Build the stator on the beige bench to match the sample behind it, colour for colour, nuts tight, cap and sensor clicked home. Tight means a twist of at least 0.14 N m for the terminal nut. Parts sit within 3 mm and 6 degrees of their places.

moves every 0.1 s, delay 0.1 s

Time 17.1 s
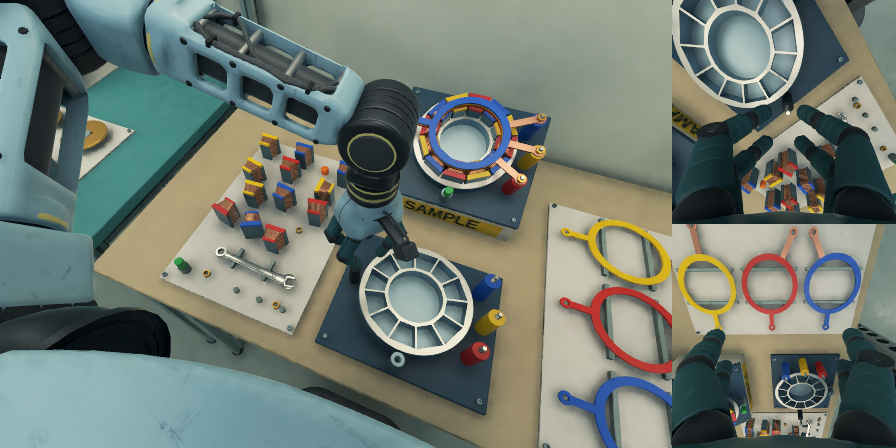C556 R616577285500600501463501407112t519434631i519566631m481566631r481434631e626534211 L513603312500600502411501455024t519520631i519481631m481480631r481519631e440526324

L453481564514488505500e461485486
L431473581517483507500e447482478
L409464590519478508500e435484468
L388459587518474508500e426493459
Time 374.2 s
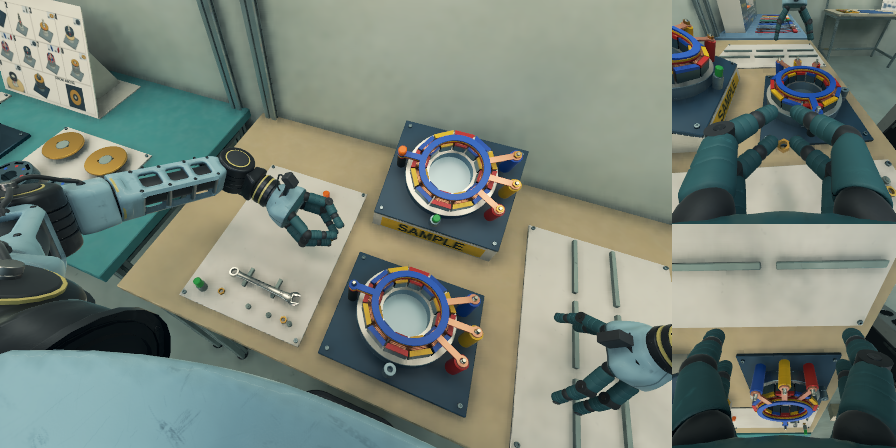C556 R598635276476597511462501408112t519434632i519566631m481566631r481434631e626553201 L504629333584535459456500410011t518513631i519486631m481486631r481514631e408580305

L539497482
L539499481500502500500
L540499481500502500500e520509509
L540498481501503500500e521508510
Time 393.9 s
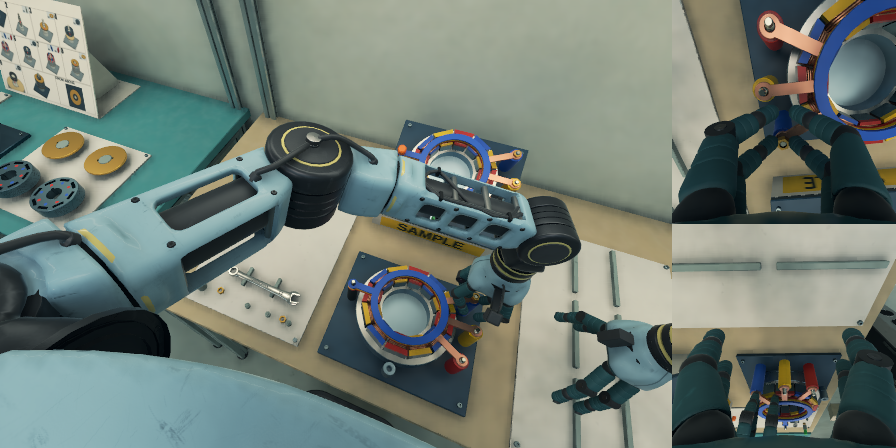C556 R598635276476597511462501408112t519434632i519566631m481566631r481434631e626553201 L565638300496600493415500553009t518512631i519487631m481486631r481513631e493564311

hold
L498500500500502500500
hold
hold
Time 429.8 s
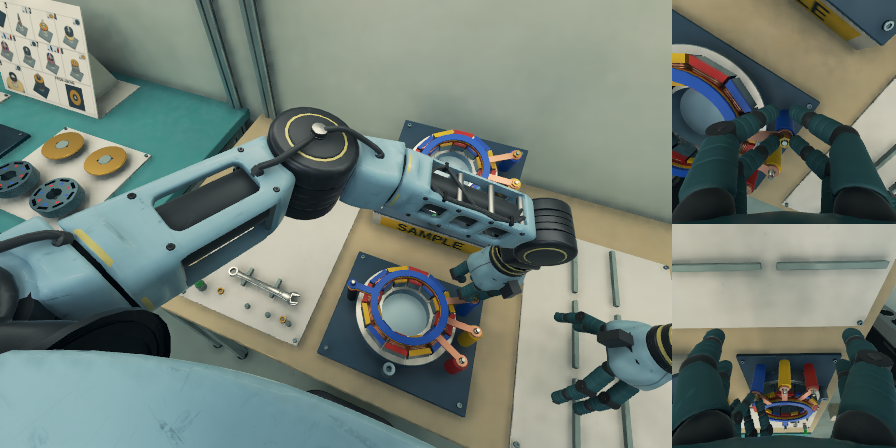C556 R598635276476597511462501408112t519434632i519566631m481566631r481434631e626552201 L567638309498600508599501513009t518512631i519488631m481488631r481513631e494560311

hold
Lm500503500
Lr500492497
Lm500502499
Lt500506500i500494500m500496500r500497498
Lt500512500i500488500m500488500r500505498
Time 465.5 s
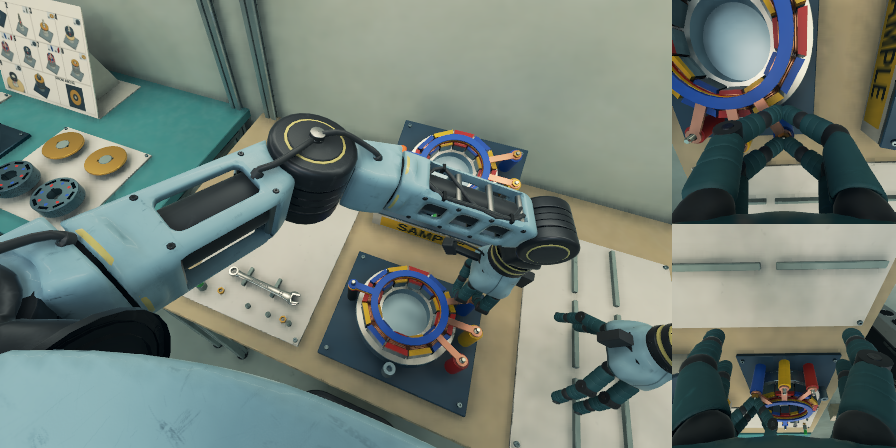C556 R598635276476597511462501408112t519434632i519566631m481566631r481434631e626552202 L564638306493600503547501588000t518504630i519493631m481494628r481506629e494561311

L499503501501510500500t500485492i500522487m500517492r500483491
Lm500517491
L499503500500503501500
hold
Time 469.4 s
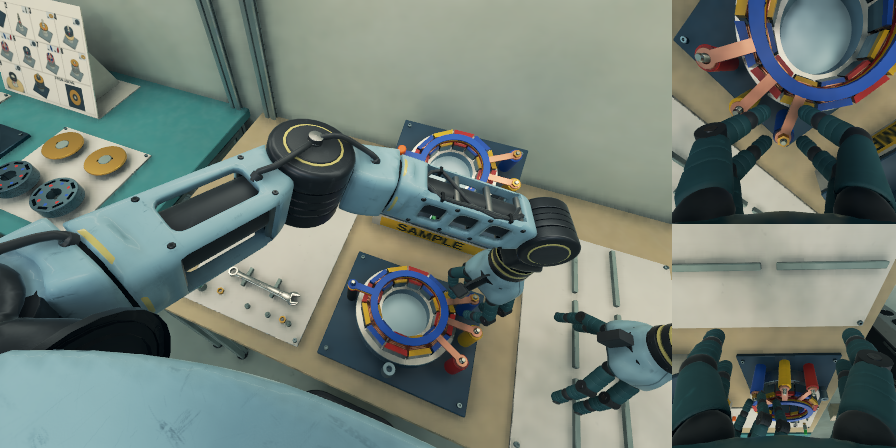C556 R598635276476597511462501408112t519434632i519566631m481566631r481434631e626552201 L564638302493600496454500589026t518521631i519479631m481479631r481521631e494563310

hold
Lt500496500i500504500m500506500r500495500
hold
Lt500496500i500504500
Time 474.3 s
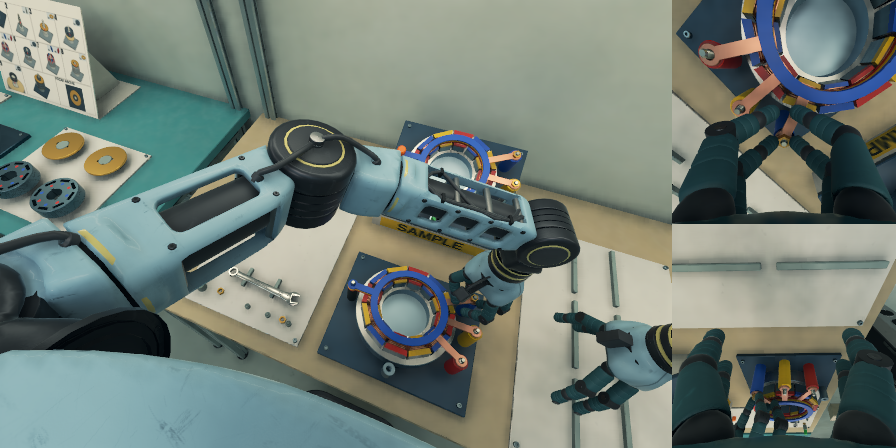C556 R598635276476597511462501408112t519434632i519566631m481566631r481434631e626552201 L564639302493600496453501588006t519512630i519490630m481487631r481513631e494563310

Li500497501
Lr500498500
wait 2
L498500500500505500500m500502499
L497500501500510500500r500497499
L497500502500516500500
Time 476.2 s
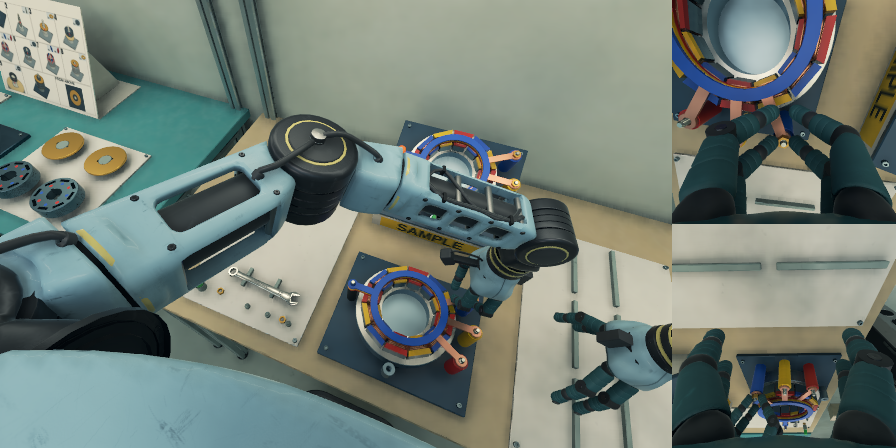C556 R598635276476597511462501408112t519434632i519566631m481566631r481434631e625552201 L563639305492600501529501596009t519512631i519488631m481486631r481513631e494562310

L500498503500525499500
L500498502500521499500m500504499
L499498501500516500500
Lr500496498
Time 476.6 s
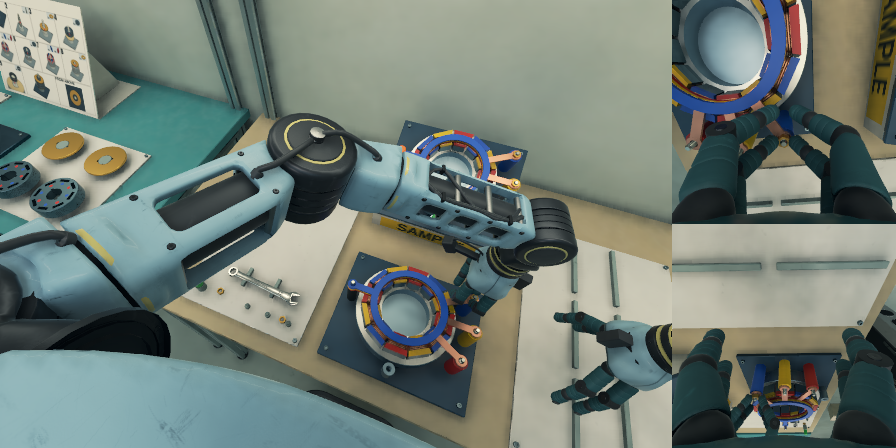C556 R598635276476597511462501408112t519434632i519566631m481566631r481434631e626552201 L563639306493600503553501585009t519512631i519488631m481487631r481513632e494562311

L498499500501505500500
Lm500504499
hold
Lm500504499r500495498
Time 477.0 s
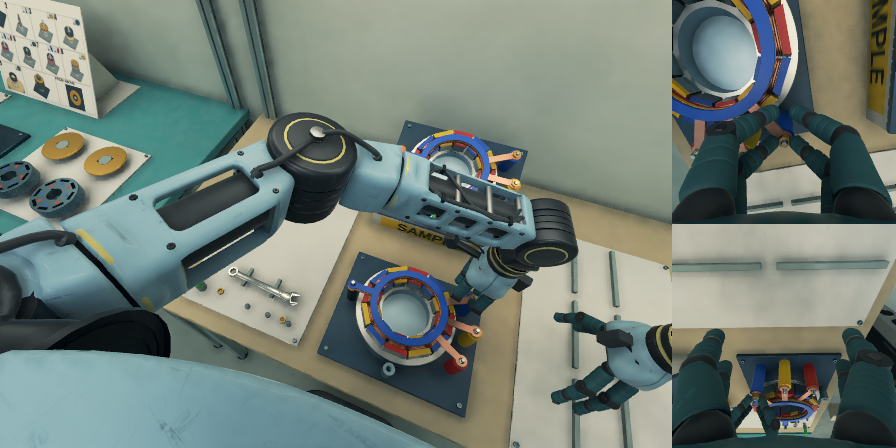C556 R598635276476597511462501408112t519434632i519566631m481566631r481434631e625552201 L563639307493600504558501582009t519512631i519488631m481487631r481513631e494561311

hold
L499499499500501500500
L499499500500504500500
L500498500500508500500r500495498
L500498501500514500500
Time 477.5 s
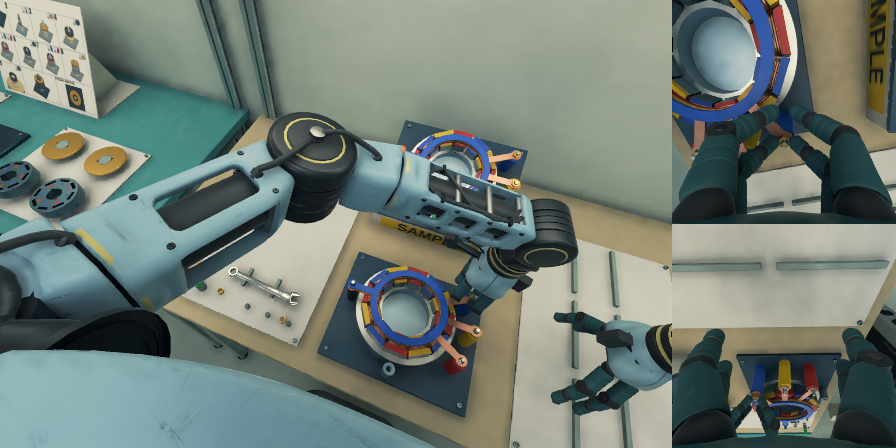C556 R598635276476597511462501408112t519434632i519566631m481566631r481434631e626552201 L563639307493600504559501580009t519512631i519488631m481487631r481513631e494561311

L500498502500518500500m500504498e502496499
L501499502500521500500
L501500501500522500500m500504498r500495499
L502500501500522500500r500496499
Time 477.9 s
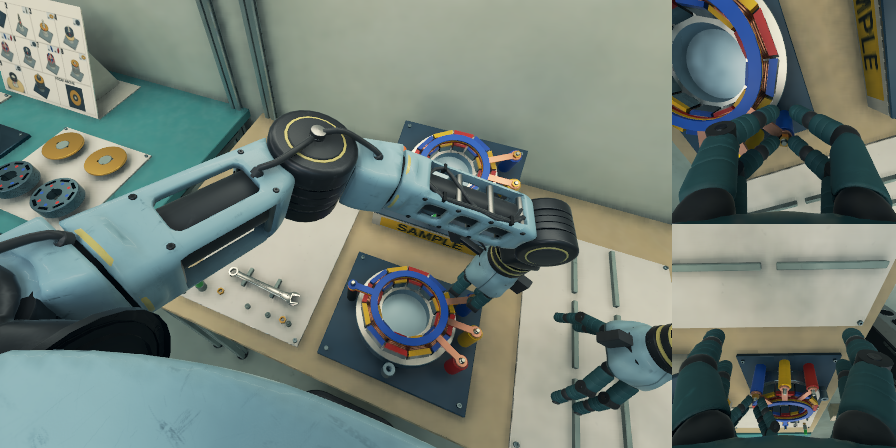C556 R598635276476597511462501408112t519434632i519566631m481566631r481434631e626552201 L564638307494600505571501570009t519512631i519488631m481488631r481512630e494561311

L502500501500523500500
L502500501500523500500
L501500501500522499500m500502500r500498500
L501500500500518499500m500501500
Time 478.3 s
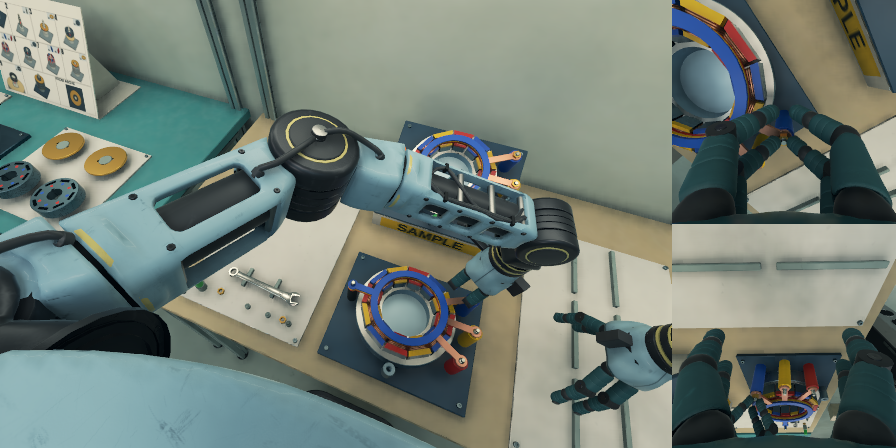C556 R598635276476597511462501408112t519434632i519566631m481566631r481434631e626552201 L565638308495600507588501548009t519512631i519488631m481489630r481511630e494561311

L500500500500514500500r500499500
L500500500500509500500r500499500
hold
Lm500500501r500500501
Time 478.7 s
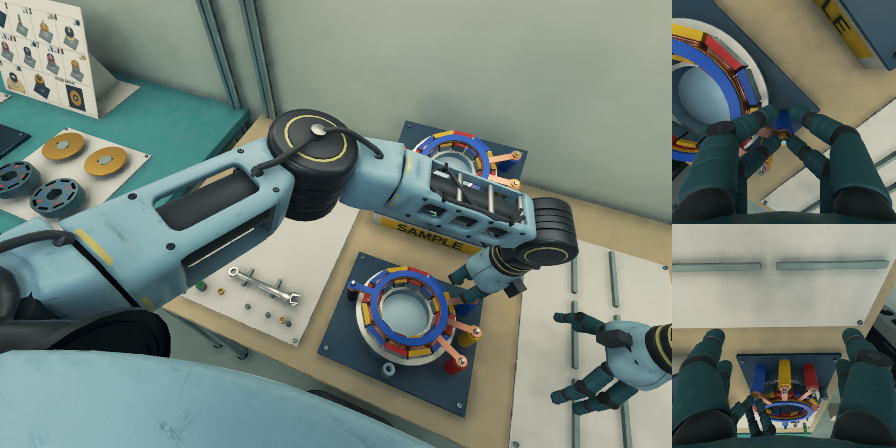C556 R598635276476597511462501408112t519434632i519566631m481566631r481434631e626552201 L566638309497600507594501534009t519512631i519488631m481489631r481511631e494561311

hold
Lr500501500
Lm500499500r500501500
L498500500500499500500t500505500i500494500m500494500r500506500
L498498499500496500500t500506500m500492499r500508500
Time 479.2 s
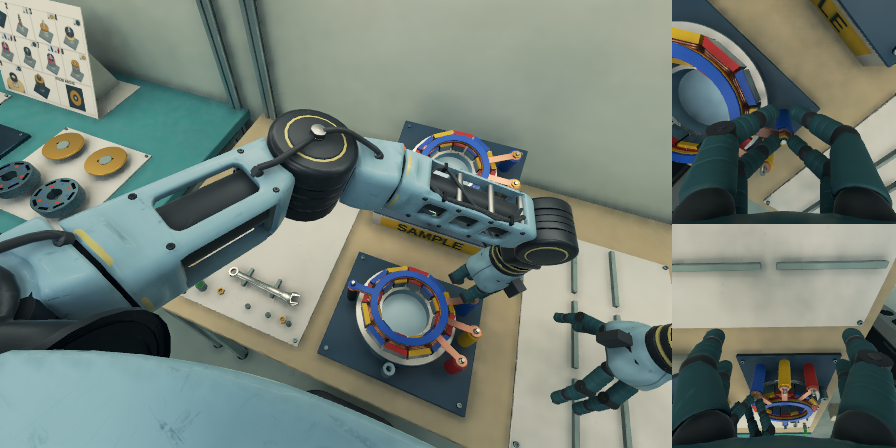C556 R598635276476597511462501408112t519434632i519566631m481566631r481434631e626552201 L566638309497600507594501533009t519512631i519488631m481488631r481512631e494561311

L497495499500492500500m500492499r500509500
L497491499500489500500m500496500r500504500
L497490499500488500500m500499500r500501500
L497492499
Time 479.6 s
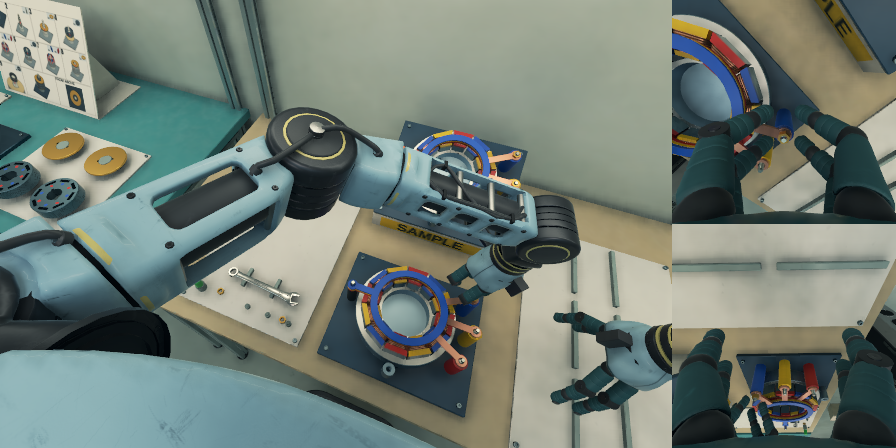C556 R598635276476597511462501408112t519434632i519566631m481566631r481434631e626552201 L565637308496600507591501541020t519518631i519482631m481481631r481520631e494560311

L498495499500495500500
L498498499
hold
hold
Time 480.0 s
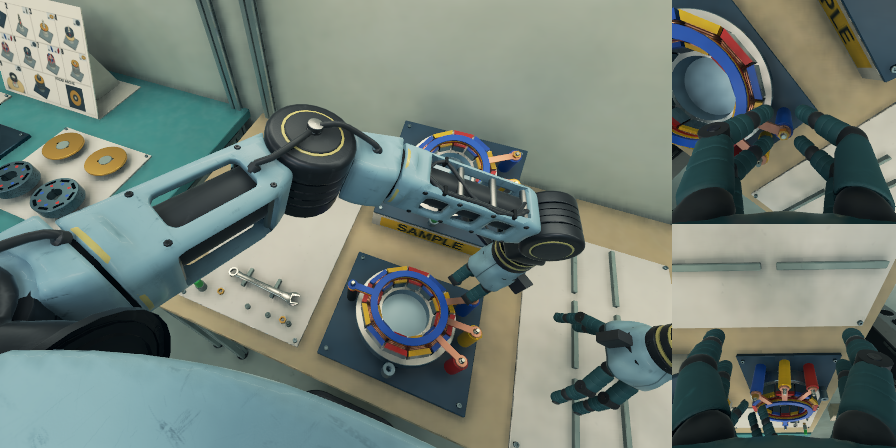C556 R598635276476597511462501408112t519434632i519566631m481566631r481434631e626552201 L565635308496600506589501546021t519518631i519482631m481481631r481519631e494560311

hold
Le500506499
L499499499e496521498
Le493537494
Le493548489
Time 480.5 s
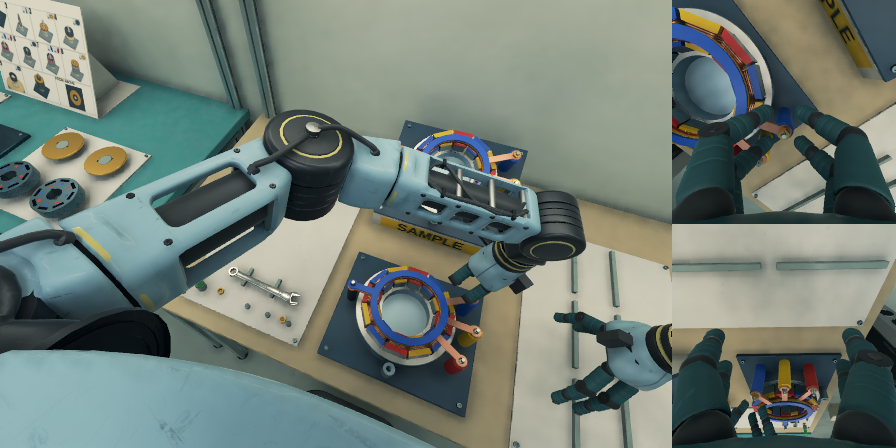C556 R598635276476597511462501408112t519434632i519566631m481566631r481434631e626552201 L565635308496600506589501546021t519518631i519482631m481481631r481519631e493564311

Le494551482
Le496551476
Le499547470
Le502543465
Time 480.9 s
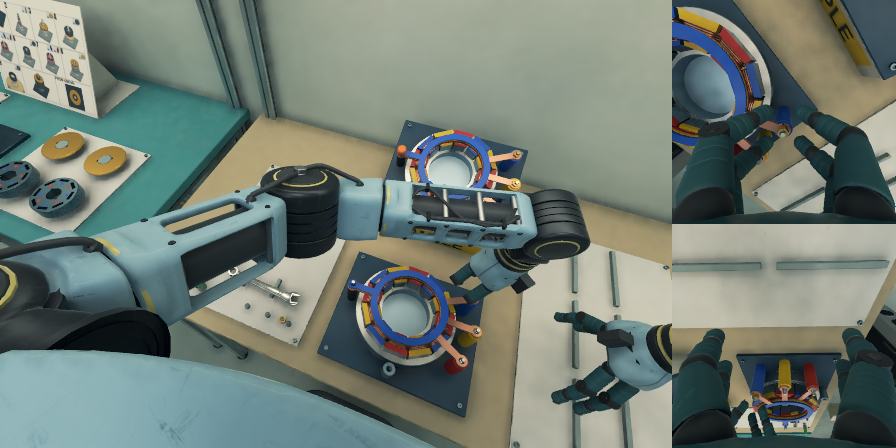C556 R598635276476597511462501408112t519434632i519566631m481566631r481434631e626552201 L566635308496600506589501546021t519518631i519482631m481481631r481519631e491579305

L496500500501497500500e503532469
L495499500502494500500e503518480
L495496499502489501500e502505492
L495494498502484501500e502497501
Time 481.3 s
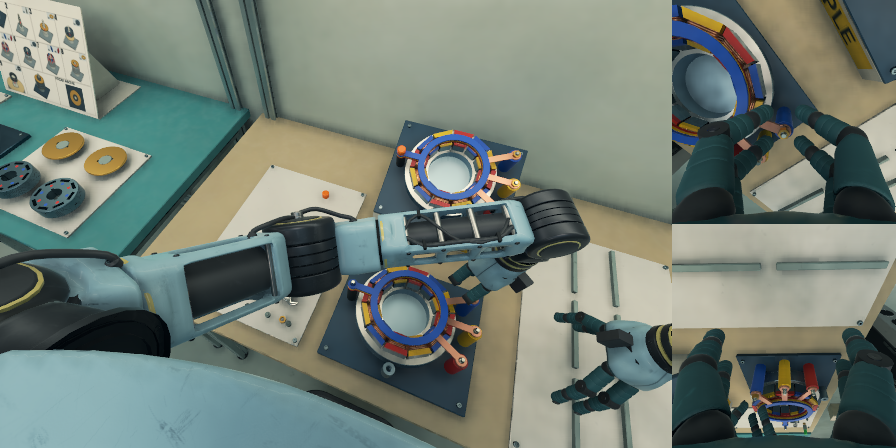C556 R598635276476597511462501408112t519434632i519566631m481566631r481434631e626552202 L565635308495600506586501550021t519518631i519482631m481481631r481519631e491587298

L494491497502478501500e502492506
L493489496502473501500e502489509
L491488495502468502500e502487510
L490488494502466503500e503486510
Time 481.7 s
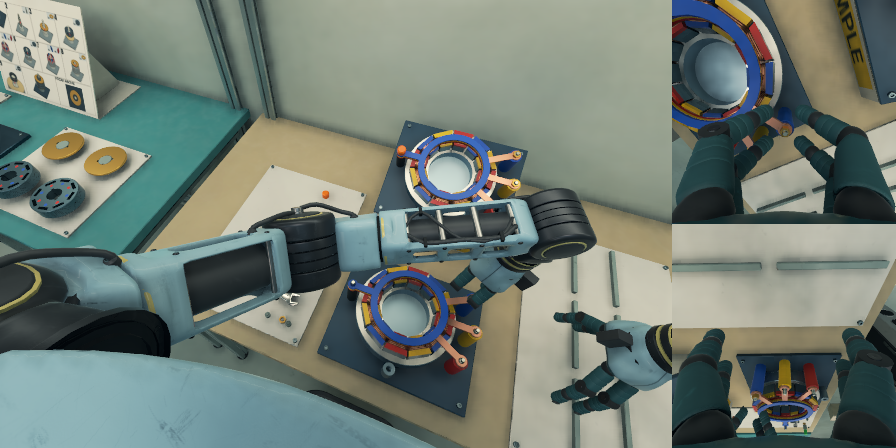C556 R598635276476597511462501408112t519434632i519566631m481566631r481434631e626552201 L563632307492599507570500571021t519518631i519482631m481481631r481519631e491585300

L489488494502465504500e503485509
L490488493502465504500e504484509
L489488493502464505500e504483509
L488490493502463505500e503483509
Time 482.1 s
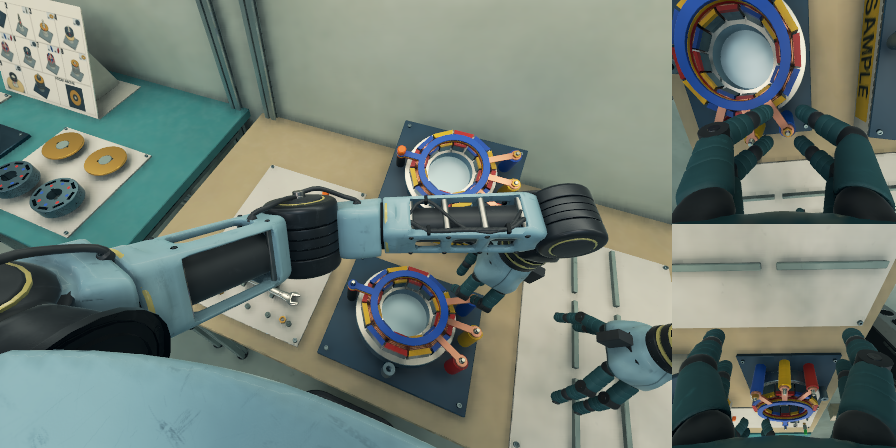C556 R598635276476597511462501408112t519434632i519566631m481566631r481434631e626552201 L561629305487599506543501590021t519518631i519482631m481481631r481519631e492582303

L485491494501463506500e501484509
L481491495500463507500e498486511
L476492497500463508500e493486515
L471492498499462509500e488485519
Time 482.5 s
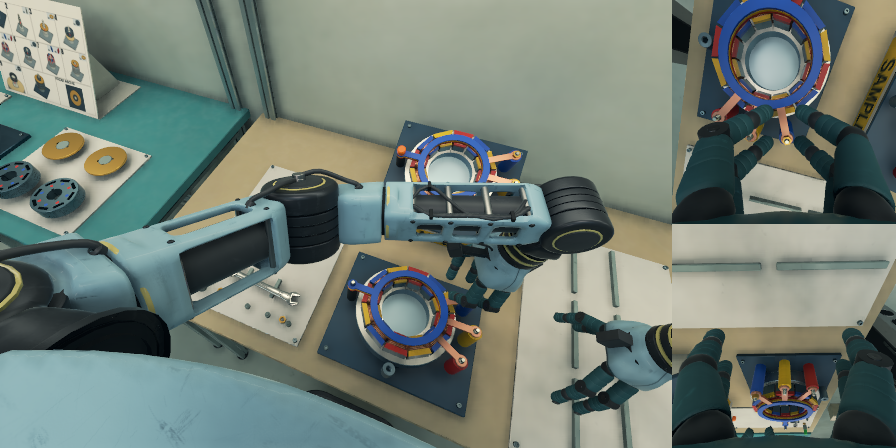C556 R598635276476597511462501408112t519434632i519566631m481566631r481434631e626552201 L555626303478598499500500600021t519518631i519482631m481481631r481519631e491576307

L466492498498462510500e483489519
L462492499497462510500e478498517
L460493500495462510500e473507515
L457494500494461511500
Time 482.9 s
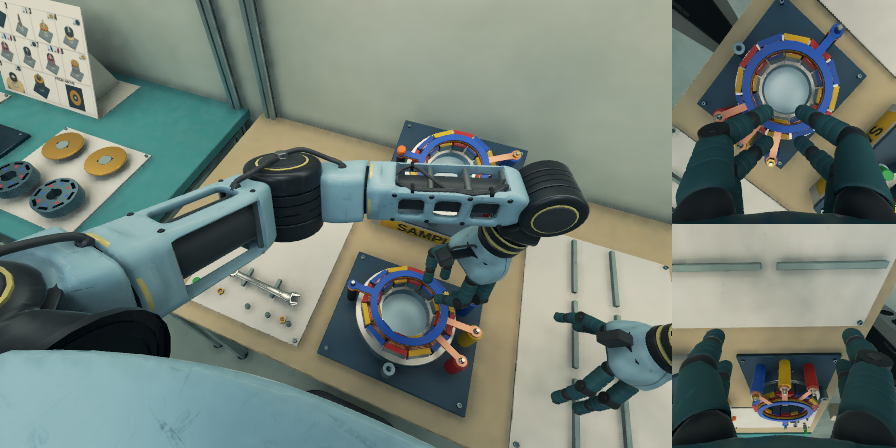C556 R598635276476597511462501408112t519434632i519566631m481566631r481434631e626552201 L545623303472595487460500592021t519518631i519482631m481481631r481519631e484575313

L456495500493461510500
L454495500491461510500e458517512
L454495501490461510500e452517511
L453496502489461509500e448517508
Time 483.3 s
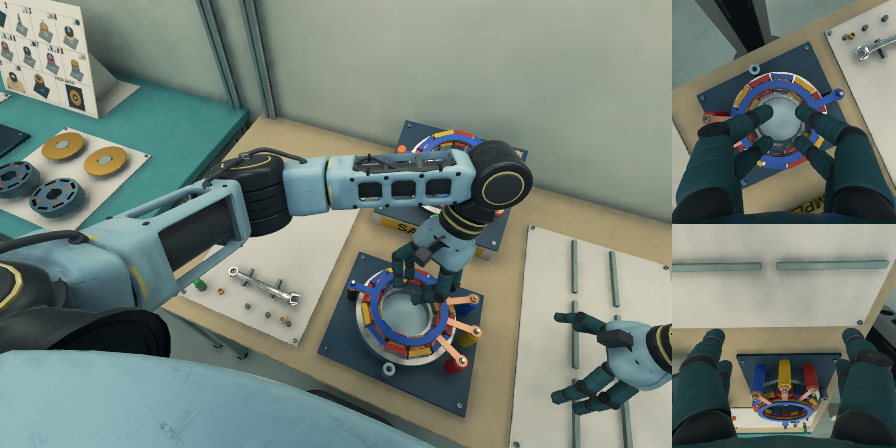C556 R598635276476597511462501408112t519434632i519566631m481566631r481434631e626552201 L532622302472590467426501567021t519518631i519482631m481481631r481519631e471580317

L454497502488460508500
L456497502488460507500
L457499501487460505500
L457501500486459504500
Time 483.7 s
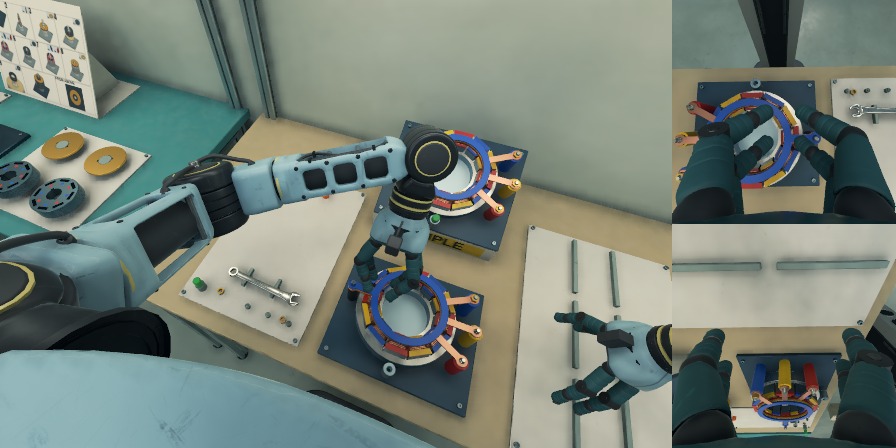C556 R598635276476597511462501408112t519434632i519566631m481566631r481434631e626552201 L519620302485583447404501530021t519518631i519482631m481481631r481519631e453586318

L454504499484458502500
L452507498483456501500
L450511498483455499500
L450513498483455497500
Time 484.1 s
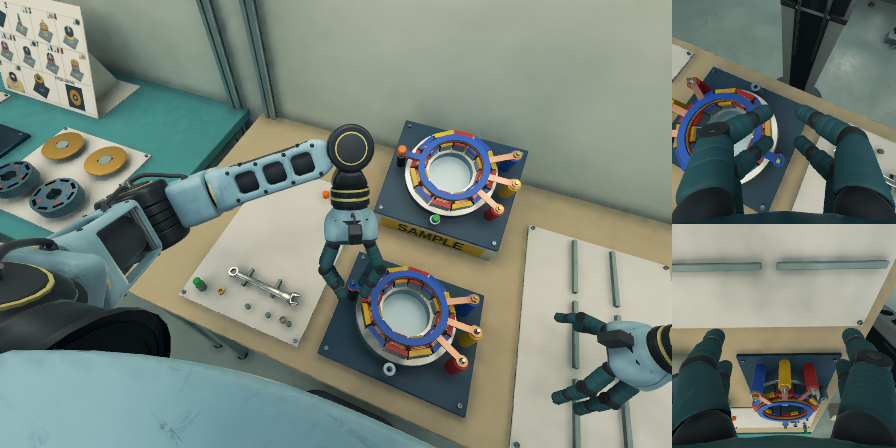C556 R598635276476597511462501408112t519434632i519566631m481566631r481434631e626552201 L508622302508575434401501489021t519518631i519482631m481481631r481519631e435589314

L450515497484456494500
L451516497485457493500
L454518495486458491500e424451454
L458519494488460491500
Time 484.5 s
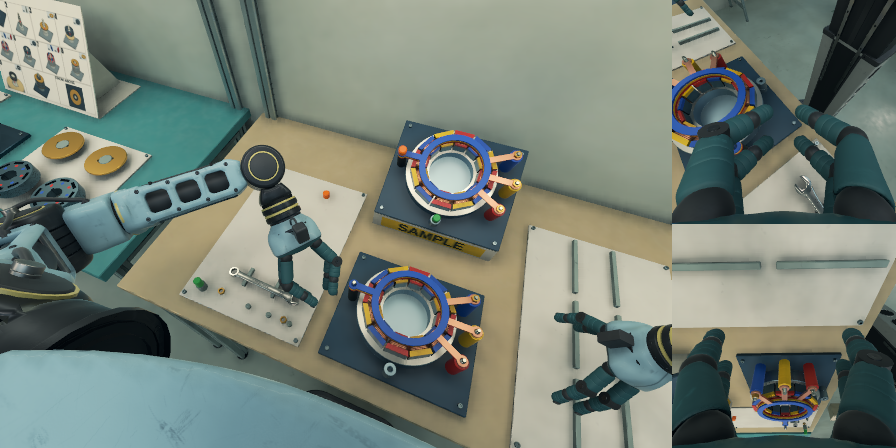C556 R598635276476597511462501408112t519434632i519566631m481566631r481434631e626552201 L495626301545561434417501444021t519518631i519482631m481481631r481519631e408585300

L464520494490462491500
L470521495493465491500
L475522496495467492500
L479522496496470493500
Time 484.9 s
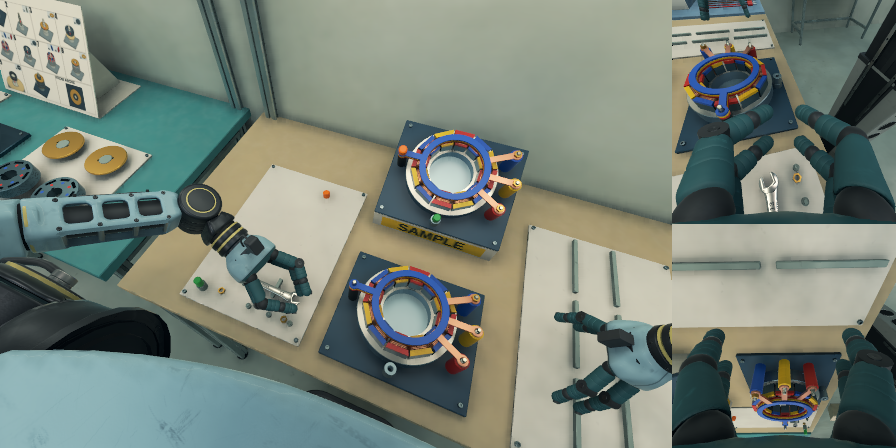C556 R598635276476597511462501408112t519434632i519566631m481566631r481434631e627552201 L485631300574548452446501416021t519518631i519482631m481481631r481519631e391567290

L483522496497473494500
L486520496498477495500e494494489
L489518496499480496500e492508477
L489518496499482496500e491518465
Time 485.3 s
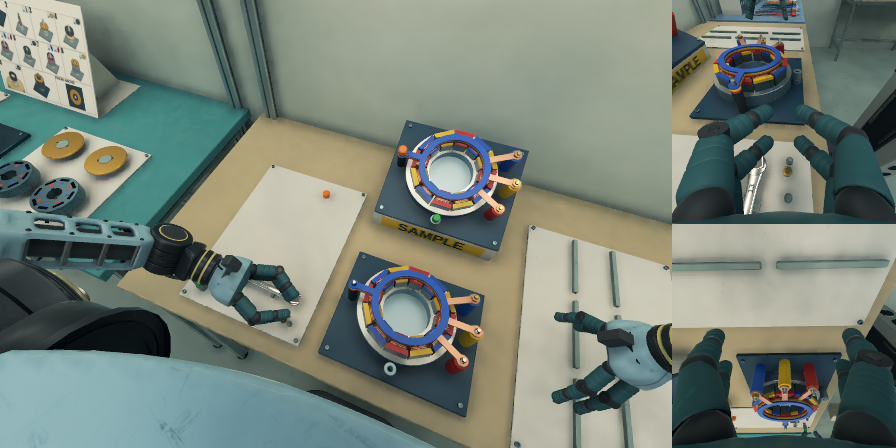C556 R598635276476597511462501408112t519434632i519566631m481566631r481434631e626552201 L480638300589540476474501404021t519518631i519482631m481481631r481519631e387559286

L489519496499482497500e491524456
L490518496499484497500e494525455
L493516496499486497500e497524460
L496513497500489498500e499519468
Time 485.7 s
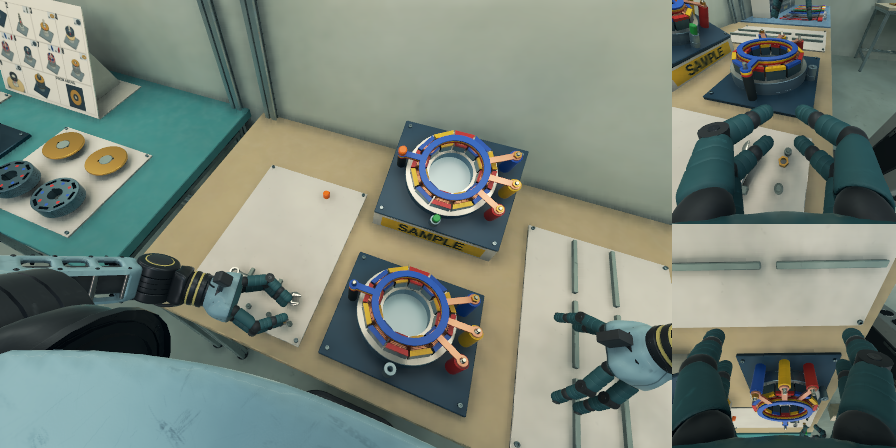C556 R598635276476597511462501408112t519434632i519566631m481566631r481434631e627553202 L478644300593536492491500400021t519518631i519482631m481481631r481519631e385567274

L498510498500492498500e501515476
L499507499e501511484
Le501506491
hold
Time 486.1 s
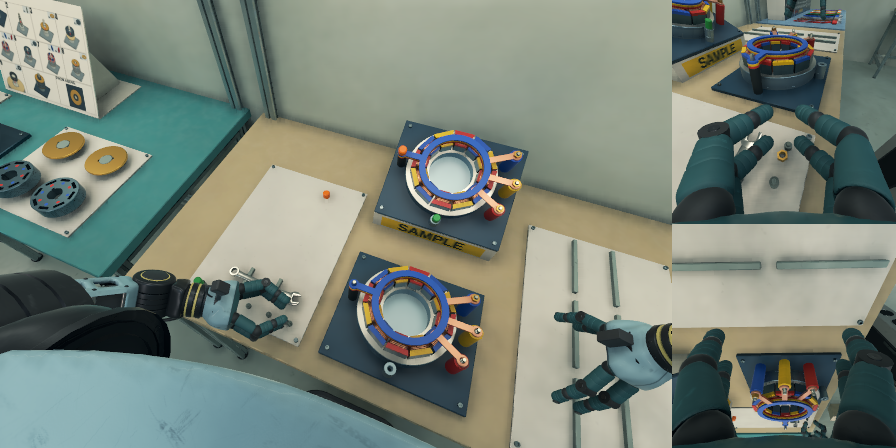C556 R598635276476597511462501408112t519434632i519566631m481566631r481434631e626552202 L477646300594535498498500400021t519518631i519482631m481481631r481519631e385571267

hold
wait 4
L501500499
hold
hold
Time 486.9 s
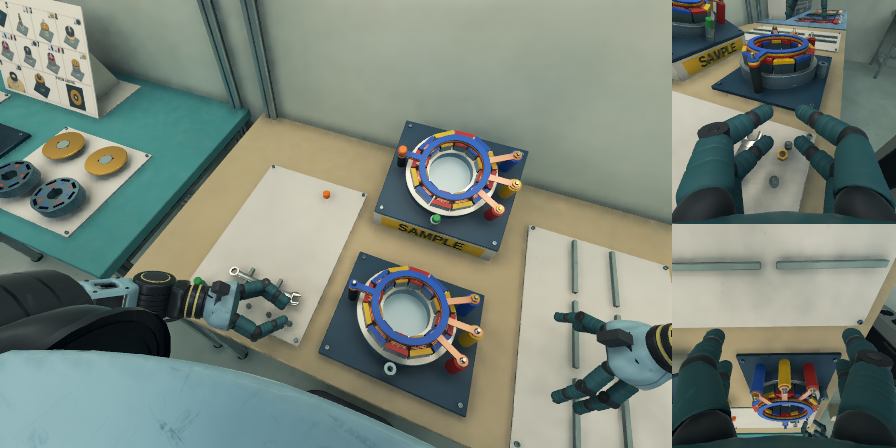C556 R598635276476597511462501408112t519434632i519566631m481566631r481434631e626553202 L477646300594535498498500400021t519518631i519482631m481481631r481519631e385571267

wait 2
L499501499
L499503500e501505494
L499506500500499500500e502508491
L499508500e503511490
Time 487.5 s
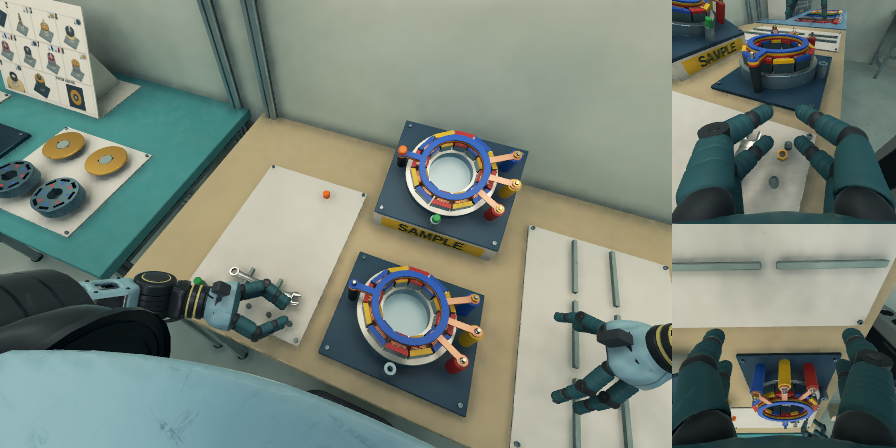C556 R598635276476597511462501408112t519434632i519566631m481566631r481434631e626553202 L477647300594535498498500400021t519518631i519482631m481481631r481519631e386572266

L499509499e504511490
L499509500e504511491
L499509500500499500500e505511491
L500509499e505511491
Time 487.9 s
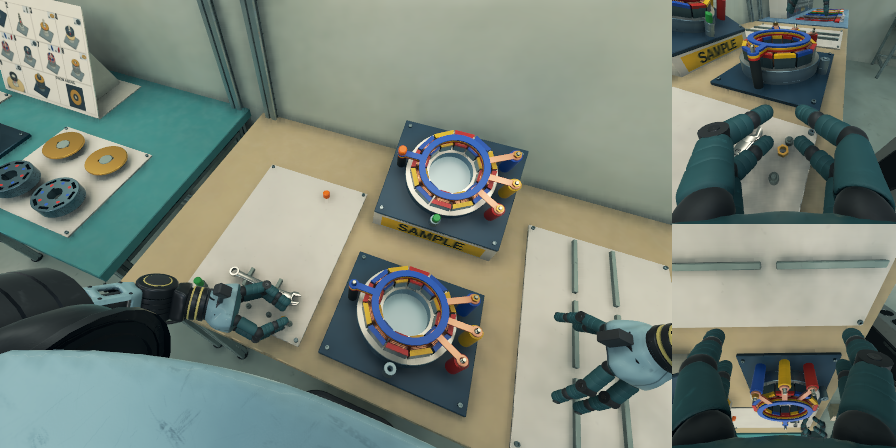C556 R598635276476597511462501408112t519434632i519566631m481566631r481434631e626553202 L477649300594535499499500400021t519518631i519482631m481481631r481519631e387575264

L500509499e505511491
L500508499e504510491
hold
hold
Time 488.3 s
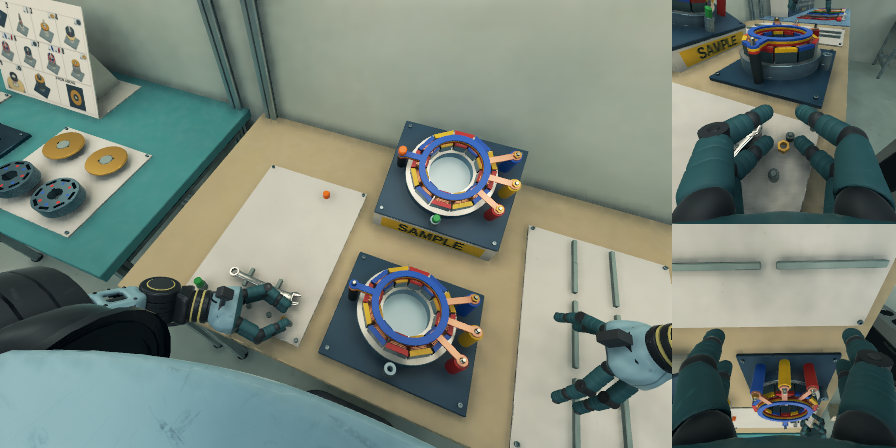C556 R598635276476597511462501408112t519434632i519566631m481566631r481434631e626553202 L477652300594534499499500400021t519518631i519482631m481481631r481519631e388579261

hold
hold
L500500499500499500500t500495500i500505500m500504500r500495500
Le501502494
Lm500504500r500495500
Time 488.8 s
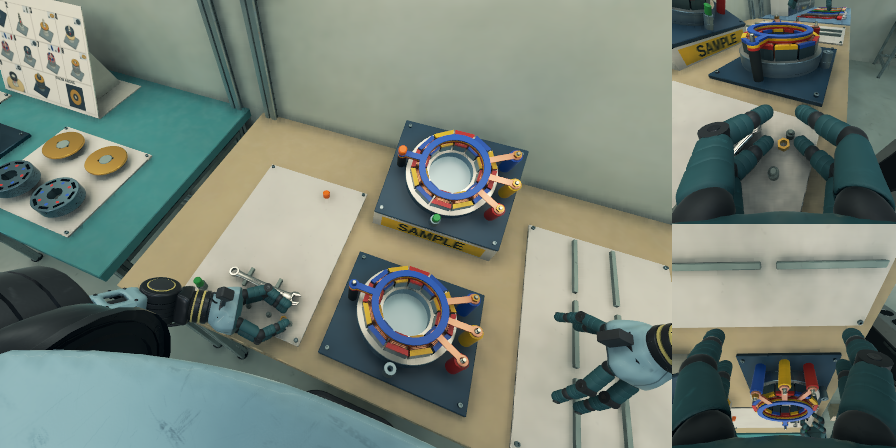C556 R598635276476597511462501408112t519434632i519566631m481566631r481434631e626552202 L477653300594535500500500400017t519516631i519483631m481482631r481517631e389580260

L499500499t500498499i500502499r500497499
Lt500496498i500505498m500505498r500495498
Lt500499500i500501500m500502500r500499500
Lt500501501i500500501
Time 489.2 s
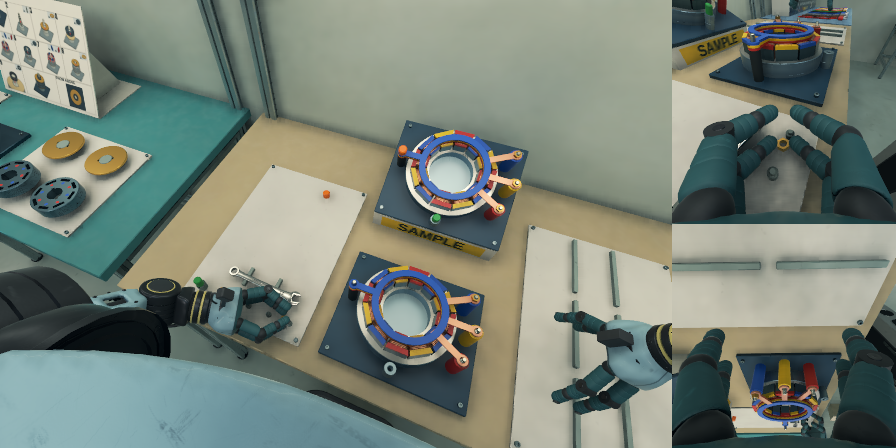C556 R598635276476597511462501408112t519434632i519566631m481566631r481434631e626552202 L477653300594535500500500400010t519513630i519487630m481486631r481513630e389580259

Li500498501r500501501
Lm500501501
hold
hold
